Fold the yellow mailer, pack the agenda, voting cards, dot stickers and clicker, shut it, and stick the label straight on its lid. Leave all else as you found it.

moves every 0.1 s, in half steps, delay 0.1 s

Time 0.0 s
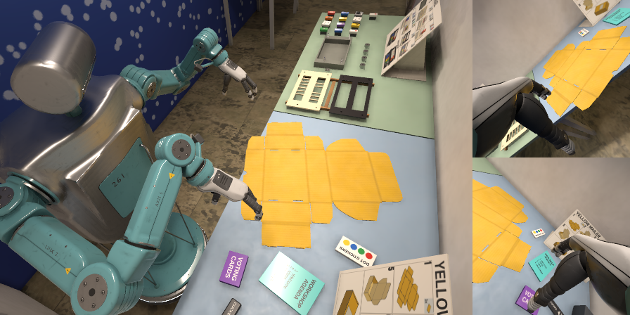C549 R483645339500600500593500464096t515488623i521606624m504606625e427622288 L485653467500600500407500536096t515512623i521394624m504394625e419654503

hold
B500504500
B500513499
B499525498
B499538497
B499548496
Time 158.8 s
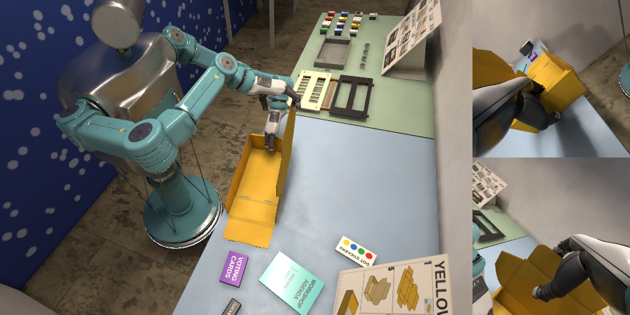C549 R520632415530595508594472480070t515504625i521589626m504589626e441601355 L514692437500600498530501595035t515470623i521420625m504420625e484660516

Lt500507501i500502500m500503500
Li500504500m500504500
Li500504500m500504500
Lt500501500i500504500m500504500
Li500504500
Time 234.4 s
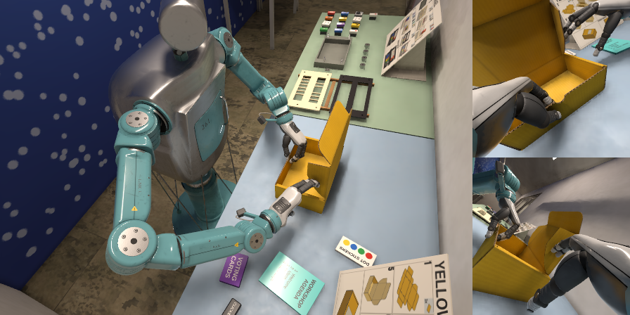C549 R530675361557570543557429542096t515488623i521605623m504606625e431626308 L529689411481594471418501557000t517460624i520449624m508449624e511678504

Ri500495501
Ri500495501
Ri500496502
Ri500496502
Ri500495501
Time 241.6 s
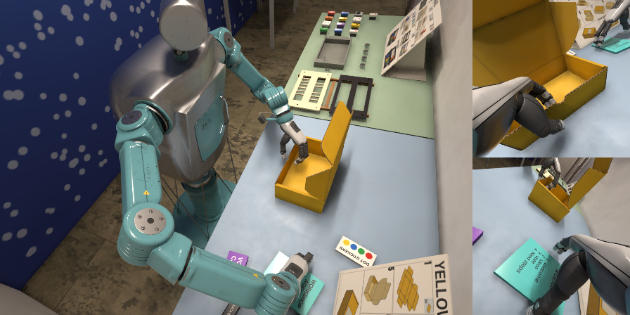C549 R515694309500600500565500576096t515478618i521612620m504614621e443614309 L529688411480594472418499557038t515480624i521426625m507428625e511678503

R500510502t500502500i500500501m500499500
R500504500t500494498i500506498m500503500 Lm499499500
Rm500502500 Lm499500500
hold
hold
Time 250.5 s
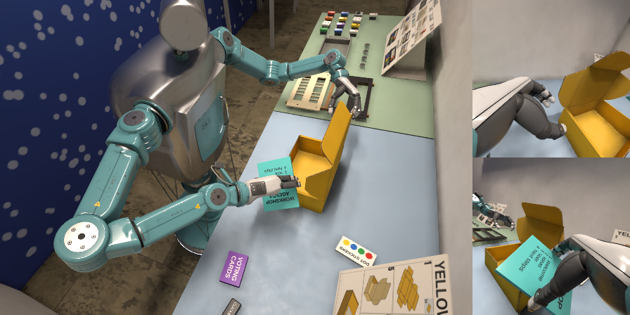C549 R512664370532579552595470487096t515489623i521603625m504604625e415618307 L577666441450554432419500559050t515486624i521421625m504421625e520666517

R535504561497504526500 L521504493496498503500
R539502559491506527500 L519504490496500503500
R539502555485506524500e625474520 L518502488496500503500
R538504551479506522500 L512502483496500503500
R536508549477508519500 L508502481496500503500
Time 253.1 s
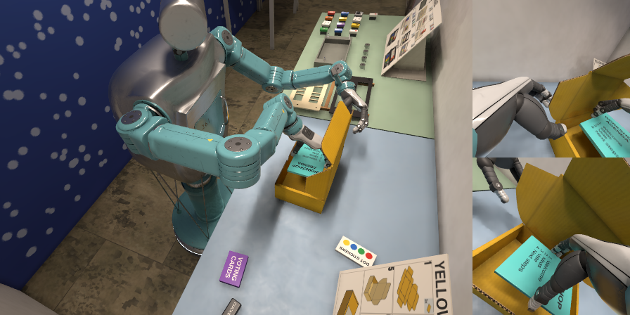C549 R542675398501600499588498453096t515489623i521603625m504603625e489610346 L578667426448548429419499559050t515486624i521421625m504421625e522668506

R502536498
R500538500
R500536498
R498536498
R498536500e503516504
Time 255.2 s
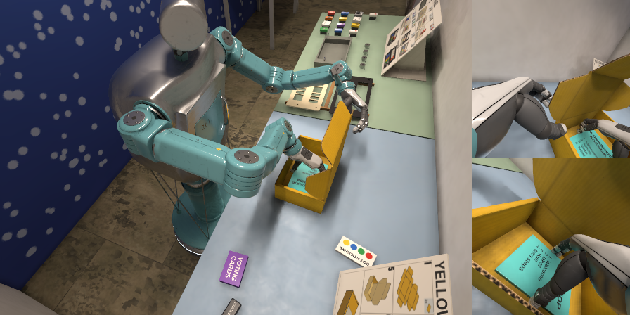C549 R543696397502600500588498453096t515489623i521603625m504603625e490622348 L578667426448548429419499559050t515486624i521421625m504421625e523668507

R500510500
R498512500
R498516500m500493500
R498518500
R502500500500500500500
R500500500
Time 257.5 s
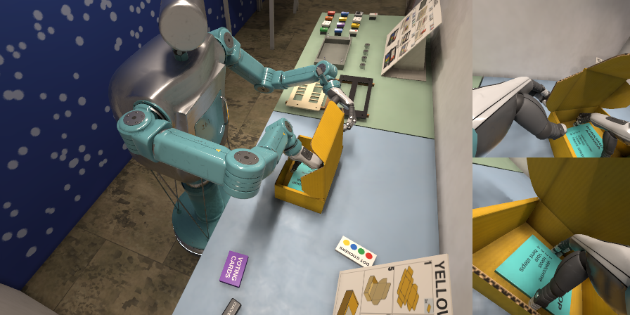C549 R543697398502600500589499453096t515488623i521602625m504603625e490623348 L568667429456550425414499550051t515486624i521419625m504420625e514673515

L469500490500492498500i501503500
L470500486502492500500i501504500
L470500484502492500500
L472500480500494500500i501505500
R498514500 L473500476500494500500
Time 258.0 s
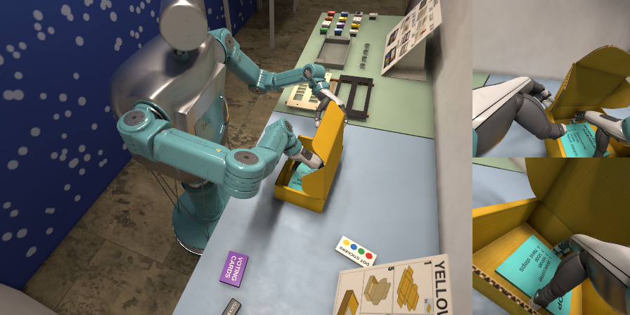C549 R543697397502600500589499454096t515488623i521602625m504603625e490623348 L561668427463551422409499542051t515486624i521418625m504421625e508676517

L475498473502494498500i501506500
L479500473502494498500
L483500472502494500500
L489502474502494500500
L493502479500496500500
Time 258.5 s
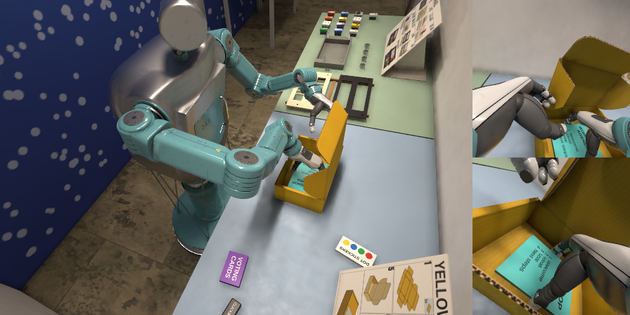C549 R543697398502600500589498453096t515488623i521602625m504603625e490623348 L556667421470553421406500535048t515486624i521424625m504421625e504679514

L498502486500498500500i500499500
hold
Li500498500
L500502498500500500500i500497500
hold
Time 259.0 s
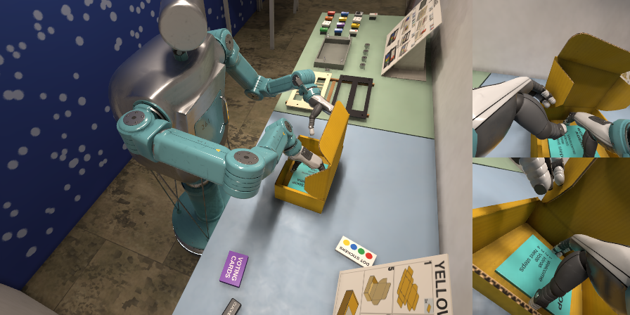C549 R543697398502600500588498453096t515488623i521602625m504603625e490623348 L556667419471553420406500534048t515486624i521424625m504421625e504680512

Li500496500
Rt503523505 Li500496501
hold
hold
Li500497500
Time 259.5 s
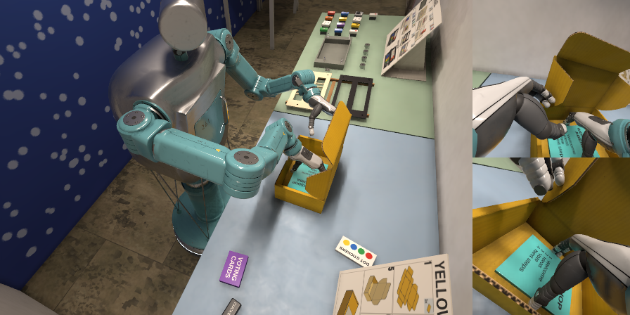C549 R543697398501600500589499453096t515488623i521602625m504603625e490623348 L556667419471553420406500534050t515486624i521421626m504421625e504680512

R502500500500500500500
hold
L502500498
hold
hold
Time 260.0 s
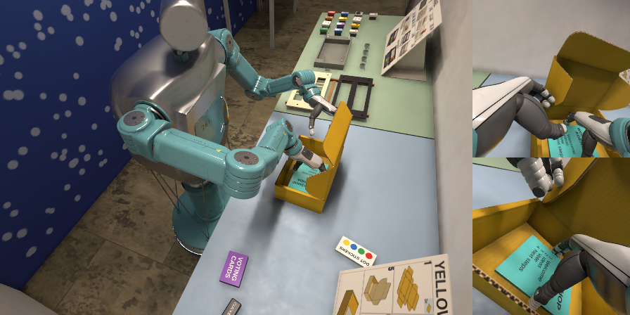C549 R543696397501600500589499454096t516488623i521602625m504603625e490622348 L556667419471553420406500534050t515486624i521420626m504421625e504680512

R500500500500500500500 Li501499500
hold
hold
hold
R500500500500500500500 Li500501500
Rt500523505m500493501
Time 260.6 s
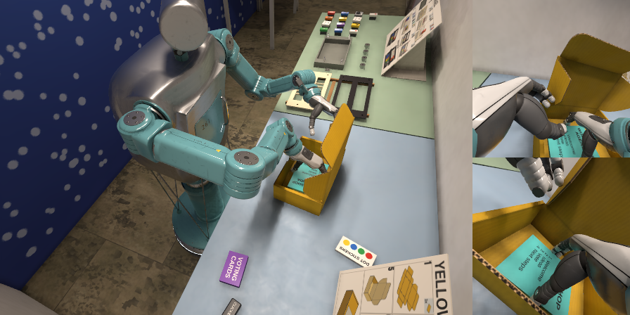C549 R543696397501600500589500454096t517488623i521602625m504603625e490622347 L556667419471553420406500534051t515486624i522419626m504421625e504680512

Li500502500
hold
Rt500516504i500489502m500495500
Rt500504502i500497501m500498500 L501500506
Rt500499500i500501500m500501500 L506500515i500502499
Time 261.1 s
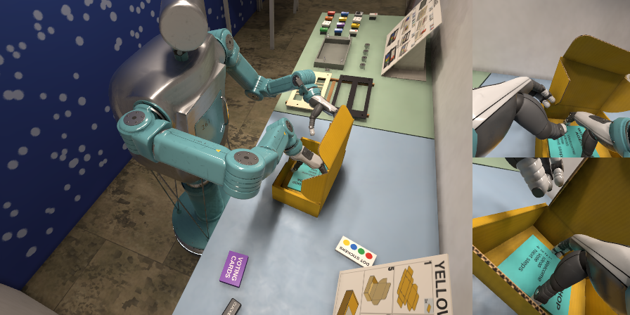C549 R543696397500600500589500454096t516488623i521602625m504603625e490622347 L556667419471553420406500534050t515486624i521420626m504421625e504680513

Ri500501500m500502500 L509500523
Rt500499499i500501499m500502500 L512502530
Rt500498499i500502499m500503499 L512502532
Rt500495498i500507497m500505499 L514500532i500499501
Ri500508496m500504498 L514498534
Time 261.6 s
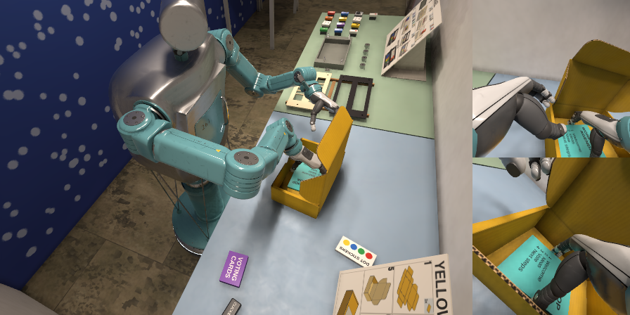C549 R543696397501600500589499454096t516485622i521604625m504606625e490622347 L559667426471553420406500534049t515486624i521422625m504421625e504678518

Rt499499499i500508496 L514498534
R498506500i500504498 L512500534
R496508501498500500500t500502500i500502498 L512500532
R498502500t502501501 L511500528
R498494500t502500500 L508500519
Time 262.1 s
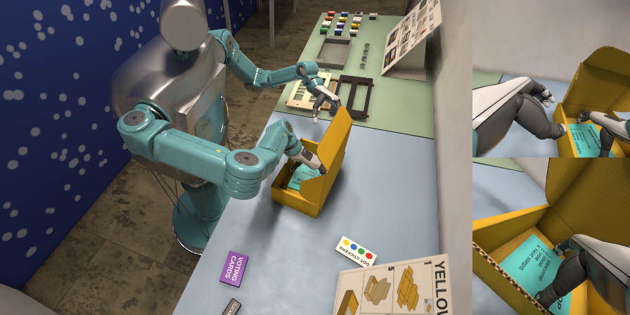C549 R543697397501600499589499454096t516484621i521607624m504610623e490623348 L562667434471553420406500534050t515486624i521421626m504421625e503675524

Rt501500500i500504498 L503500510
Rt498500500i500504498 L502500502
Rt498500500i500503498
hold
hold
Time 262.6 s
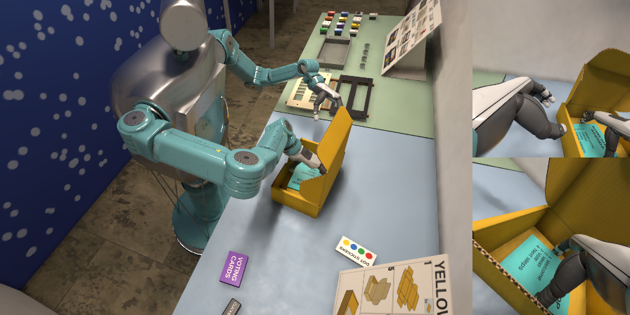C549 R543696397501600499589499454096t515484621i521606624m504610623e490622347 L563667436471553420406500534050t515486624i521421626m504421625e503675525

R500482500500502500500i501507497
R500464498i501508496
R504442499500504498500i501504498
R504430499500504500500e501456496
R504422501i500501499
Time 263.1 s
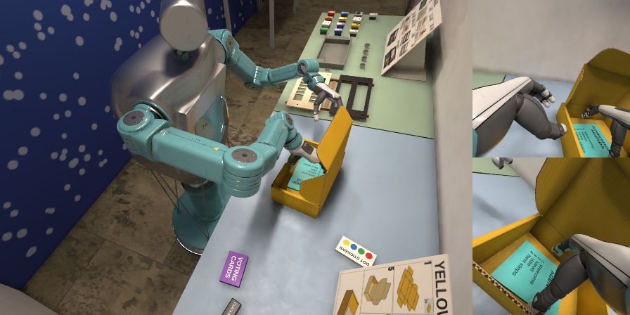C549 R543685397501600500587499451096t515484621i521607624m504610623e490616346 L563667436471553420406500534050t515486624i521421626m504421625e503675525

R498422500
R483438494502500502500
R464456485503500506500
R446474479503498508500e474476463
R435484476505496509500
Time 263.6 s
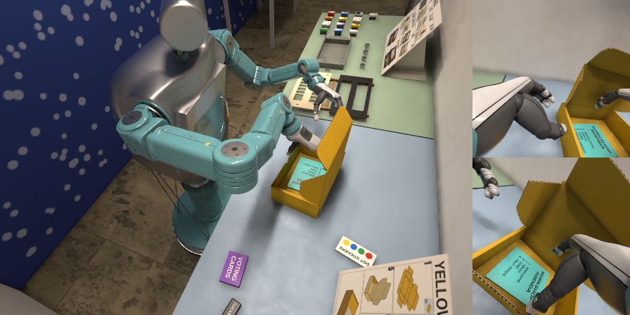C549 R538671395499600501587502452096t515484621i521605624m504610623e487609342 L563667436471553420406500534050t515486624i521421626m504421625e503675525

R429490473505496511500
R429492471504496513500
R434496461504494513500
R442500452506492513500e443494442
R449502443506490515500
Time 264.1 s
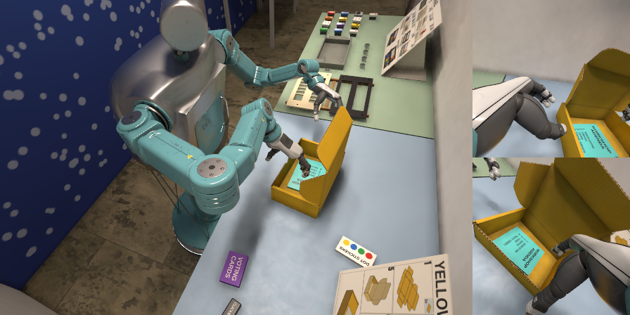C549 R520669387489599505589512456096t515484621i521605624m504610623e477606330 L563667436471553420406500534050t515486624i521421626m504421625e503675525

R453502438506490515500 L500500500
R453502438504488513500
R451504437504488513500
R456506436505490511500e416502459
R460508434503492508500
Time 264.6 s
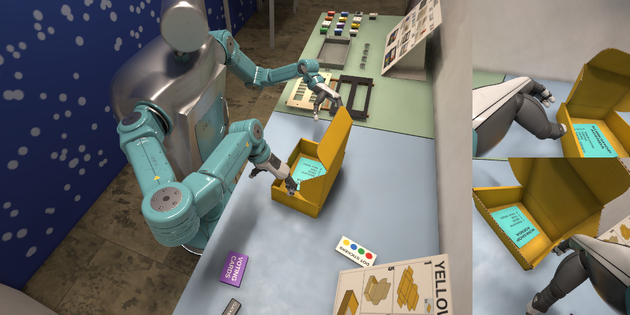C549 R506670371477597509591524466096t515484621i521605624m504610623e457607315 L563667436471553420406500534050t515486624i521421626m504421625e504676525

R464512433
R466518431500496500500
R469520428498496498500
R469520428
R471518428498498498500
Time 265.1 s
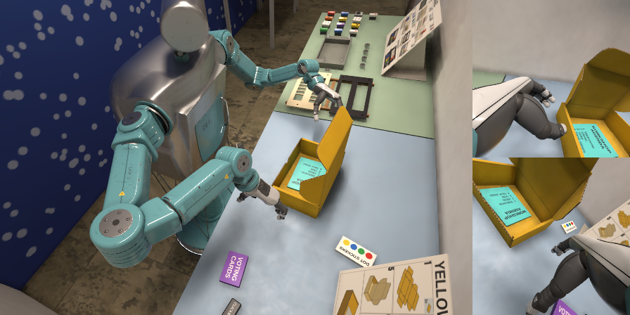C549 R496674351476597508592526471096t515484621i521605624m504610623e429611307 L563667436471553420406500534050t515486624i521421626m504421625e503676525

R471518430498496498500
R466520433499498494500
R462522437497500490500
R455524440494502485500
R453526442492504481500
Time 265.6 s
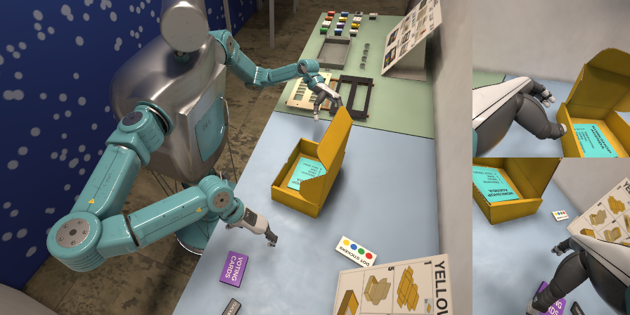C549 R488679335481598506594520472096t515484621i521605624m504610623e410615308 L563667436471553420406500534050t515486624i521421626m504421625e503676525

R451528443493506479500
R453526444495504479500
R464520453494504483500
R474514466495504489500
R486508484499502494500
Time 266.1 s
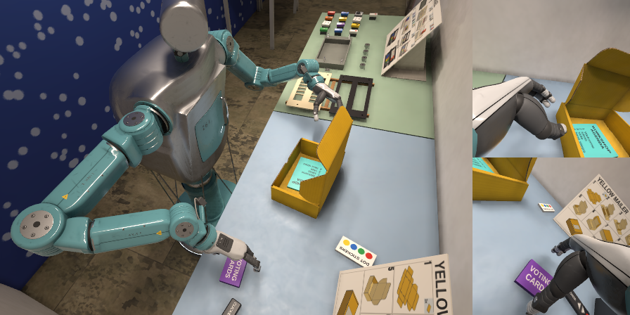C549 R477686320499600500594501467096t515484621i521605624m504610623e385617317 L563667436471553420406500534050t515486624i521421626m504421625e503676525

hold
hold
hold
R500506500t500507502i500493501m500496502
R500510500t500512503i500488501m500490502
R500518498498500500500t500512503i500489501m500489502
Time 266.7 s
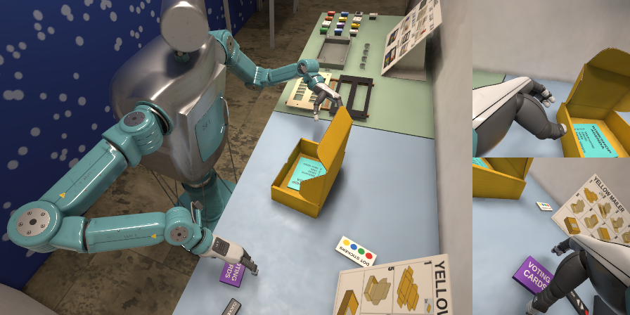C549 R476686320500600501594500467096t515485622i521603625m504609623e383617318 L563667436471553420406500534050t515486624i521421626m504421625e503676525

R498522498i500494499m500490501
R498524498500500498500t500507500i500500499
R498524500i500500499m500495500
R498524500t500502500i500501500m501500500
R498524500t500505501i500496500m500497500
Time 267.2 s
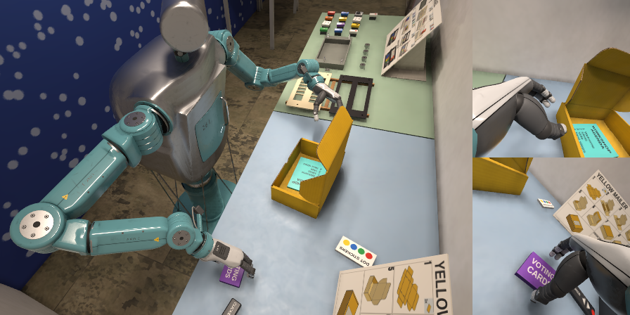C549 R476693319501600500594499467078t516500624i521592625m504595625e385618317 L563667436471553420406500534050t515486624i521421626m504421625e504676525

R498520500498500498500t500501500i501500500
R498516500i500501500
Ri500502500
hold
R500500500
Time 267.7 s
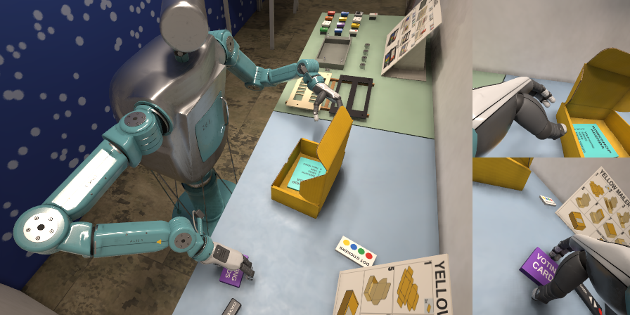C549 R475697319502600499594498467076t516501624i521592626m504593626e386618316 L563667436471553420406500534050t515486624i521421626m504421625e504676525

hold
Rt499504500i500498500m500497500
Rt499506500i500496500m500495500
Ri500496500m500495500
Rt500505500i500495500m500495500
Rt500505500i500495500m500495500
Rt500505500i500495500m500495500
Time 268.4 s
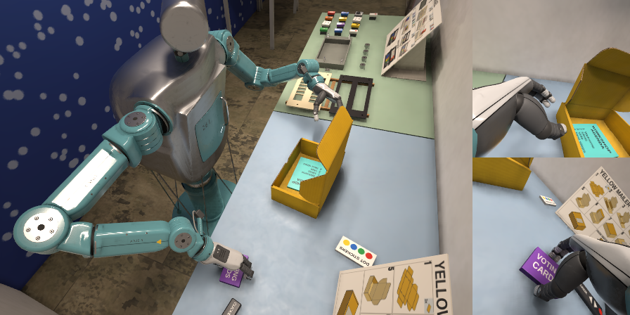C549 R475697319502600499594498467062t515509624i521586625m504586626e386618316 L563667436471553420406500534050t515486624i521421626m504421625e503676525

Rt500505500i500495500m500495500
Rt500504500i500495500m500495500
Rt500499500i500500499m500499500
Rt500508500i500496500m500498499
Rt501516499i500492500m500496499
Rt501522497i500488499m500494498
Rt501520497m500493499
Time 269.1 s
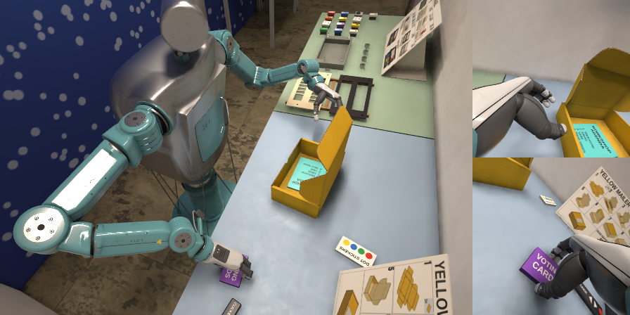C549 R475697319502600499594498467055t515512624i521582626m504583625e386618316 L563667436471553420406500534050t515486624i521421626m504421625e503676525

R500498500t501521497i499486499m500491499
R500484500t501520497
R502468502500500502500e487504508 Le500498500
R509456511501498504500
R518450520503498506500
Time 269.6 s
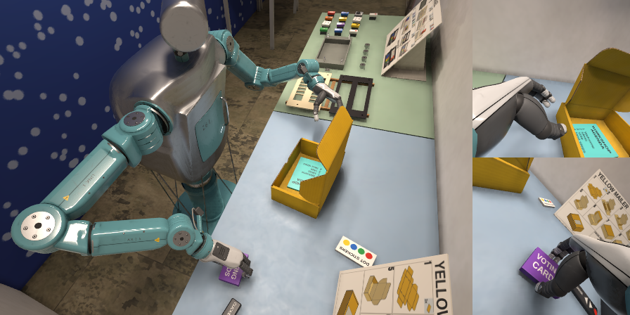C549 R476691320501600500594499467055t515512624i521582626m504582626e385618317 L563667436471553420406500534050t515486624i521421626m504421625e503675525

R530454532504496513500
R541458541504496517500
R549464546506496517500
R548466548506496517500
R548468548504498517500
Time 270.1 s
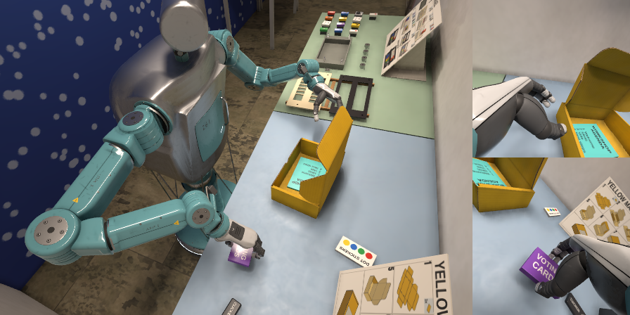C549 R486680331487599504595513471055t515512624i521582626m504582626e401616310 L563667436471553420406500534050t515486624i521421626m504421625e503675525

R548470550504498515500e595478480
R544474554503500508500
R537478559501502504500
R534482563502504502500e579482498
R534482565
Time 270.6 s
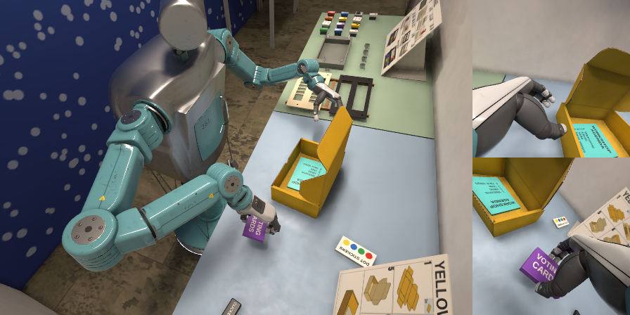C549 R496674346480598507593521470055t515512624i521582626m504582626e424612307 L563667436471553420406500534050t515486624i521421626m504421625e503675525

R536480567500504500500
R536478567500504500500
R536480567500506500500
R534482565
R536488563500506498500e581482530
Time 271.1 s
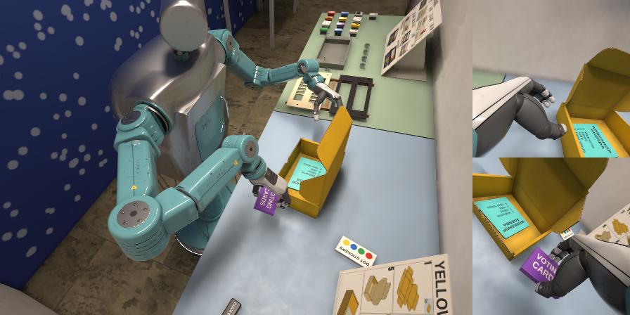C549 R505669362480598507592522467055t515512624i521582626m504582626e443608309 L563667436471553420406500534050t515486624i521421626m504421625e503675525

R539492559499508494500
R543498560497508492500
R545502560495508489500
R547502560495508489500
R547502560495508489500e572496555
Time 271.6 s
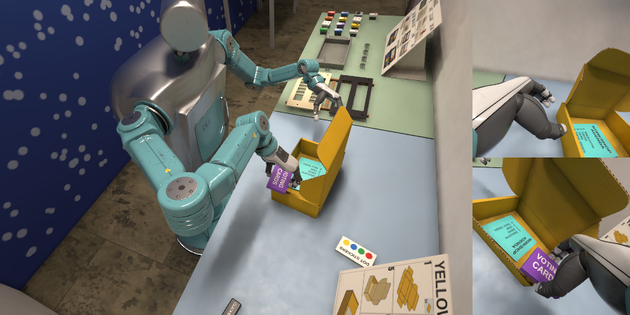C549 R516668377486599506590515460055t515512624i521582626m504582626e464606319 L563667436471553420406500534050t515486624i521421626m504421625e503675525

R549502559495508489500
R549504557495508489500
R552508553497506490500
R552512549497506492500
R555512545497506492500e543508560
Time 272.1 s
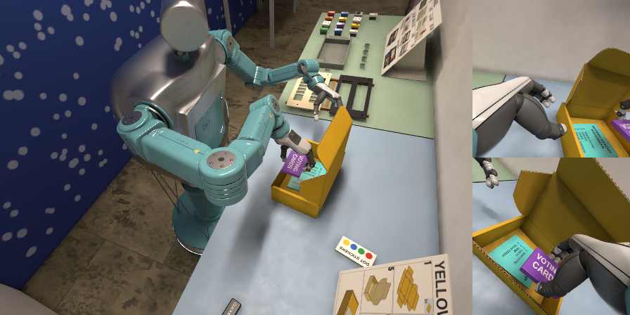C549 R532670393495600502588505453054t515512624i521582626m504582626e484607337 L563667436471553420406500534050t515486624i521421626m504421625e503675525

R557514543497504492500
R553516541497502492500
R548524536497504494500
R539538527
R528554518499502496500e516530532
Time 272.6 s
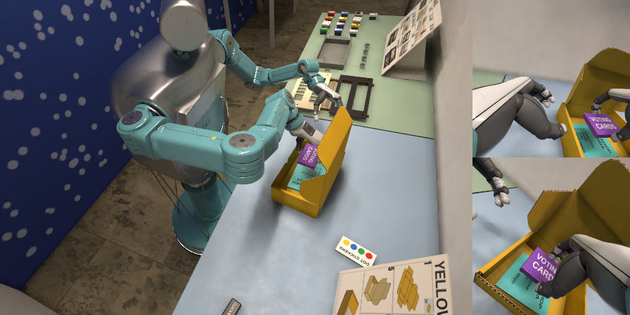C549 R544675403500600499586499450054t515512624i521581626m504582626e491610349 L563667436471553420406500534050t515486624i521421626m504421625e503675525

R517566508
R510568503t500521497i500487498
R504558501
R500542500
R500522500
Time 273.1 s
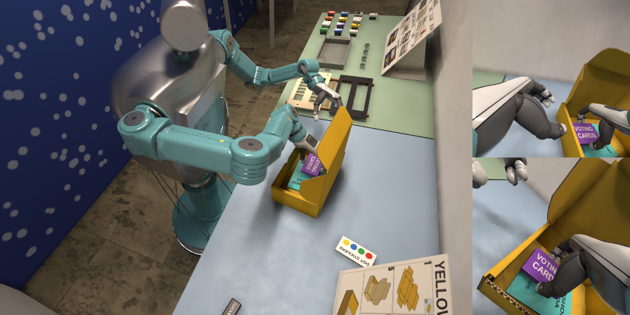C549 R548691404502600499586498449054t514512624i521581625m504582626e494621355 L563667436471553420406500534050t515486624i521421626m504421625e503675525

R500508500
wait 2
R500502500
R500504500
R500506500
R500506500
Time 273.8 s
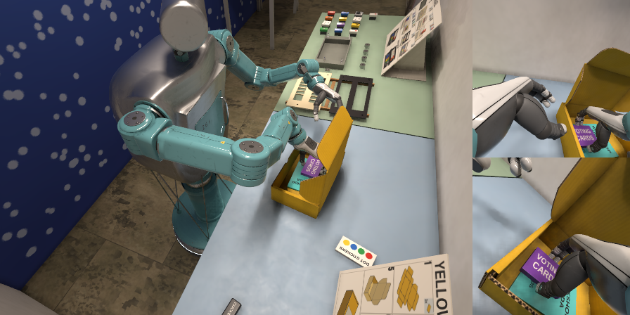C549 R548693404502600499586498449054t514512624i521581625m504582626e494622355 L563667436471553420406500534050t515486624i521421626m504421625e503675525

R500506500
R500506500
R500500500
hold
R500500500
hold
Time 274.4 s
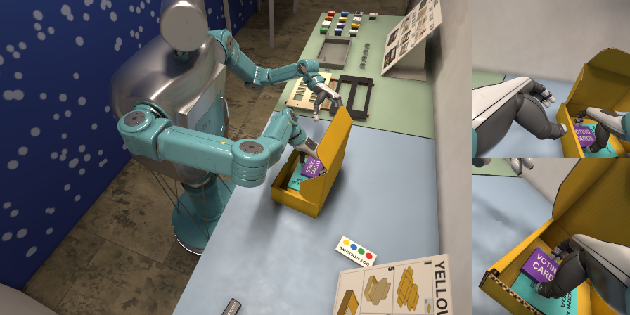C549 R548694404502600499586498449058t514510625i521583625m503583626e493623355 L563667436471553420406500534050t515486624i521421626m504421625e503675525

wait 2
Rt502519498i500489499m501493499
Rt501508500i500495500m500497500
Rt500499500i500501500m499500500
Rm500501500
Rt500499500i500502500m500502500
Rt500498500i500502500m500502500
Rt500496500i500504500m500504500
Rt500494500i500506500m500506500
Rt501495500
Ri500502500m500502500
Rt501499500
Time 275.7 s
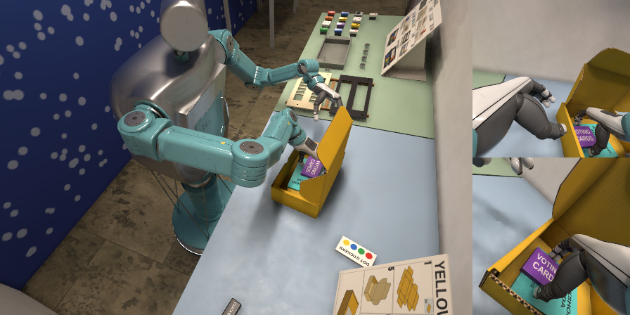C549 R548694404502600499586498449071t515504625i521589626m504590626e493623355 L563667436471553420406500534050t515486624i521421626m504421625e503675525

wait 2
R500484500
R500466500
R498444498
R495428495
R489422493500498502500e492450481
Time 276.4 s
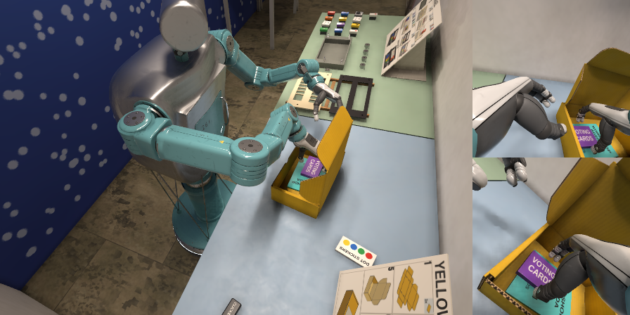C549 R548687404502600499586498449071t515504625i521589626m504589626e493619354 L563667436471553420406500534050t515486624i521421626m504421625e503675525

R481428490
R468446482501494504500
R455466470503490506500
R444480463503488506500
R437488458503486506500e460484436
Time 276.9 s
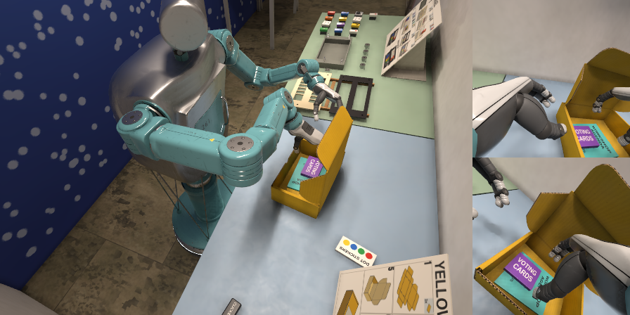C549 R539671399499600501589501454071t515504625i521589626m504589626e487609342 L563667436471553420406500534050t515486624i521421626m504421625e503675525

R433492453503486506500
R436494452501484508500
R442494450501480508500
R446498447501476506500e430492435
R451502443501472504500
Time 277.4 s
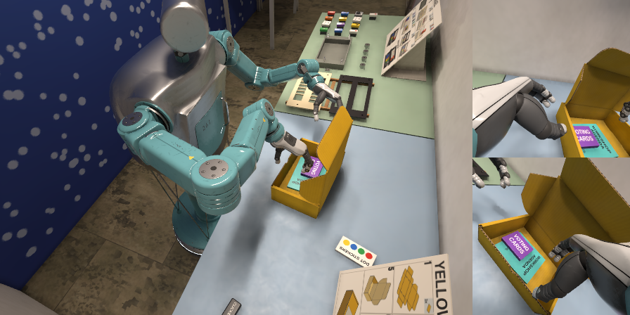C549 R522669387494600502595506469071t515504625i521589626m504589626e472607325 L563667436471553420406500534050t515486624i521421626m504421625e504676525

R453504440501470504500
R455502438501468504500
R455502438499468504500
R461502439500468502500e400502461
R470504438498468502500
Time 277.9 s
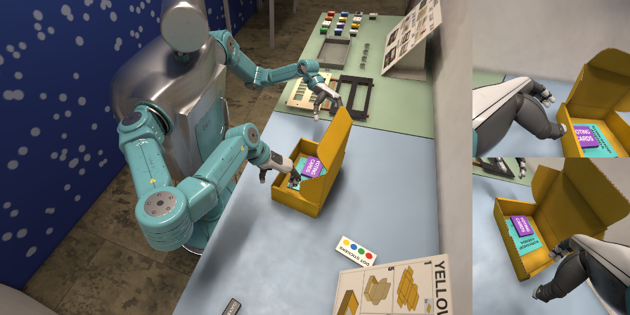C549 R510669371491600500600509497071t515504625i521589626m504589626e446608310 L563667436471553420406500534050t515486624i521421626m504421625e504676525

R484508437496468499500
R498510439496470498500
R506512440497470496500
R509512441495468495500
R511512441495468495500
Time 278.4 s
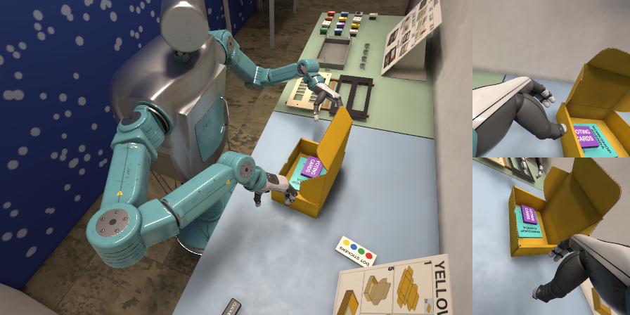C549 R507671356493600496597508522071t515504625i521589626m504589626e431610307 L563667436471553420406500534050t515486624i521421626m504421625e504676525

R515512443495468495500
R521512446495470495500
R531512449497474496500
R546510457497478496500e528496502
R559512467497482496500
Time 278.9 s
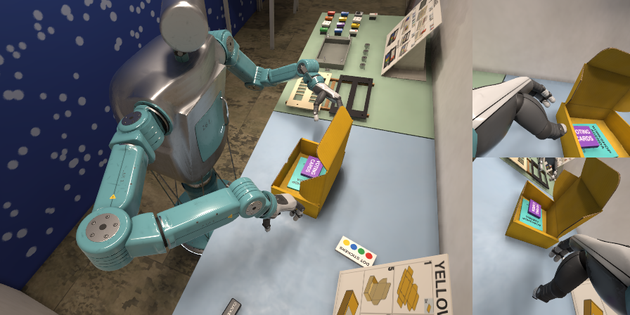C549 R514675340499600491587505549071t515504625i521589626m504589626e429612307 L563667436471553420406500534050t515486624i521421626m504421625e504676525

R570512473497486496500
R574512473499486494500
R578510476499486494500
R579508478499488496500
R577510480499488496500e569514525
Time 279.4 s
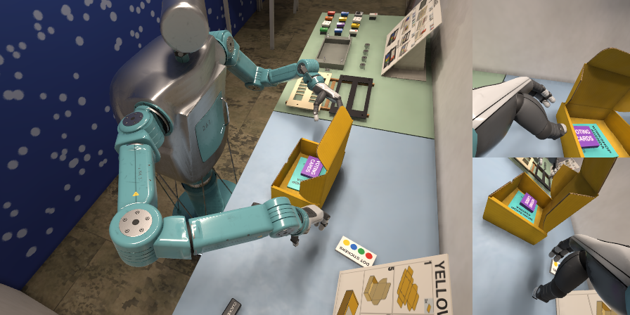C549 R533678333505599490580502560071t515504625i521589626m504589626e446614310 L563667436471553420406500534050t515486624i521421626m504421625e504676525

R575514479499488494500
R575516479499488494500
R575522481499488496500
R572528489499488496500
R563534496499490496500
